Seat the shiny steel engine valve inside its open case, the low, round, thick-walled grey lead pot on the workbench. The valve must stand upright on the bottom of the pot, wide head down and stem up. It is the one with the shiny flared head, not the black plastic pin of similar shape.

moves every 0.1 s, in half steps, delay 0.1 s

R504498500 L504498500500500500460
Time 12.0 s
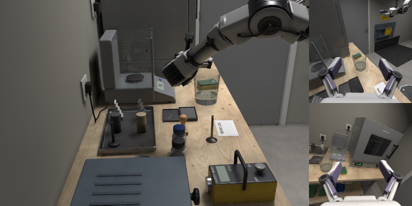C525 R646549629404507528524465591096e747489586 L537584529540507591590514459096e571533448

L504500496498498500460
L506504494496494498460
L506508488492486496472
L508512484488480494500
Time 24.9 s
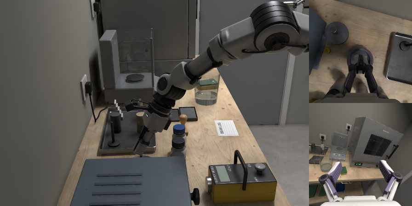C525 R646549629404507528524465591096e747489586 L486632456453587489477501597007e570539435

L504508500
L504508500
L504496500
hold
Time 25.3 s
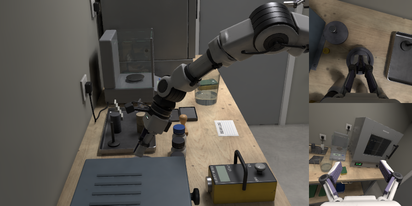C525 R646548629404507528524465591096e747489586 L486634456452587489478500597007e570540436

hold
hold
hold
hold
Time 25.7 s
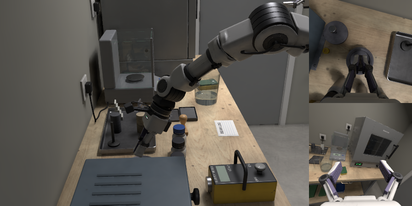C525 R646549629404507528524465591096e747489586 L485634456453587489478500597007e570540436

L504496498500500500540
L504498500500500500540
L504498500500500500540
L504496500500500500526
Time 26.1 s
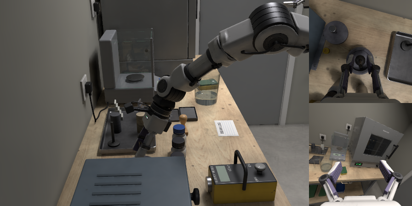C525 R646549629404507528524465591096e747489586 L486634456453587489478500597048e570540436

hold
hold
L506496500
L510488500
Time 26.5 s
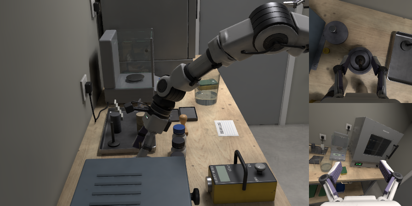C525 R646549629404507528524465591096e747489586 L486634456453588489478501597060e570540436

L516476502
L526454505
L536434507
L540418507
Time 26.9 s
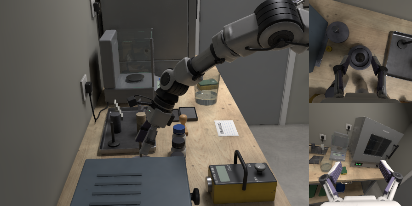C525 R646549629404507528523465591096e747489586 L489627457453587489478500597060e572536433

L540410507
L536418507
L530436505
L520456502
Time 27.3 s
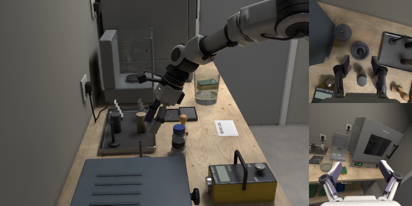C525 R646549629404507528524465591096e747489586 L496611459452587489478500598060e578528423

L514472502
L508484500
hold
hold
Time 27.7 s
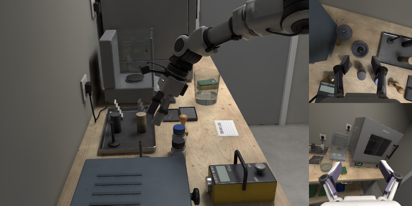C525 R646549629404507528524465591096e747489586 L498606459453587489478500597060e580526421

hold
hold
hold
hold
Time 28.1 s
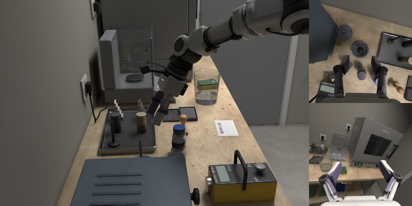C525 R646549629404507528524465591096e747489586 L498606459453588489478500597060e580525421

hold
hold
hold
hold
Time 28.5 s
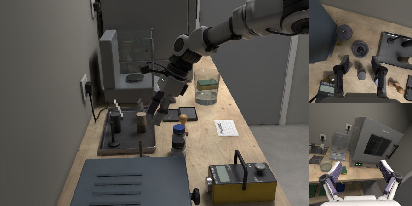C525 R646549629404507528524465591096e747489586 L498606459453588489478500597060e580525421

done
